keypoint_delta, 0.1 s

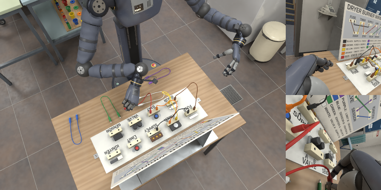R -130 1065 478, -55 80 -24, 12 -21 -97, 1, tips 14 35 124, 16 58 125, 6 44 68, -10 41 61, -21 40 55. L 380 991 690, -76 59 -27, -27 9 96, 96, tips 15 12 123, 21 -106 124, 4 -106 125, -13 -107 122, -28 -104 102. Camera 1131, -4 89 46, 100 4 0

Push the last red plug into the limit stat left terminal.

R492487486520513497516513506t501505499i501495499m500500500r500500500l500500500 L500500500
